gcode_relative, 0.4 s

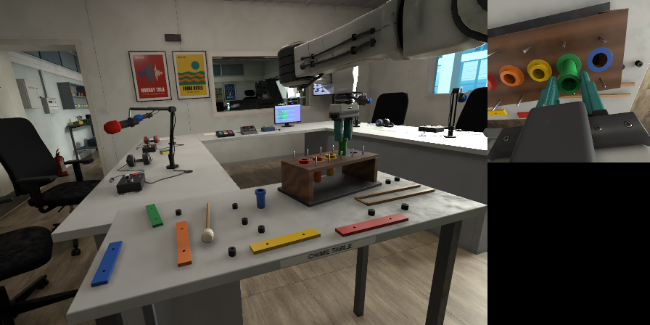R 757 -388 189, 0 0 -100, -22 -98 0, 35. Base. Camera 297 429 340, 77 -59 -25, -62 -78 -6

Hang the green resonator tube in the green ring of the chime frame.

G91 G1 X-0.2 Y-1.2 Z-40.1 A0.0 B0.0 C0.0 S0.0
